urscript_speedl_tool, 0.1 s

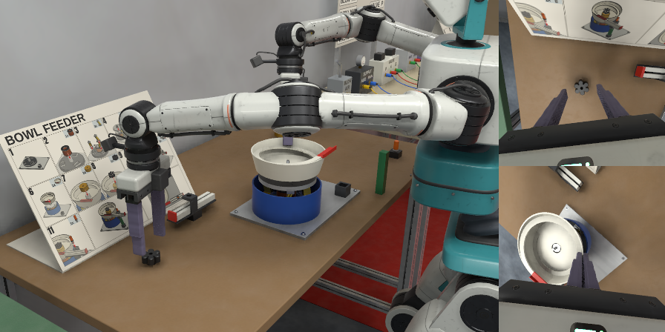R 98 484 1305, -1 97 -25, 5 25 97, 2. L -204 583 985, 0 100 0, 35 0 94, 70. Base. Camera 640, 0 39 92, 100 0 0

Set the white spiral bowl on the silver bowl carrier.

speedl(in_tool([0.002, 0.008, 0.051, 0.00, 0.00, 0.00]), a=5) # right
rq_move(255) # right
speedl(in_tool([0.000, 0.000, 0.000, 0.00, 0.00, 0.00]), a=5) # left
rq_move(115) # left
set_base([0.000, 0.000, 0.00])
